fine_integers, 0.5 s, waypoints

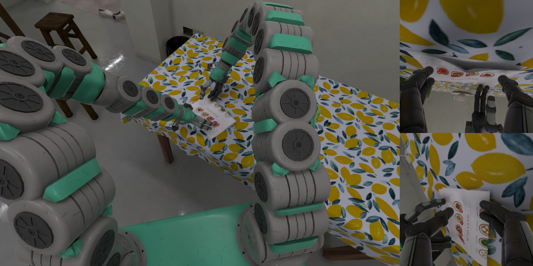R 658 -163 43, -24 50 -83, 37 -74 -56, 47, tips 0 -32 145, 12 32 147, -12 32 147. L 554 -111 33, 29 -63 -72, 87 49 -7, 119, tips 0 69 146, 12 -68 147, -12 -68 147. Camera 19 -13 731, 54 -10 -84, -18 -98 0
65762,-16310,4310,-24939,-5828,1723,4703,0,-3197,14545,1152,3220,14677,-1151,3212,14665,55394,-11091,3270,12114,21386,-5699,11930,0,6854,14583,1151,-6762,14657,-1151,-6811,14673

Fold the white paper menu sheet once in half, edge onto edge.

65358,-22830,12700,-25870,-5996,1483,6988,0,-4406,14545,1151,4364,14698,-1152,4337,14692,52954,-4588,10892,12682,22422,-5022,12012,0,6950,14585,1151,-6799,14677,-1152,-6805,14679
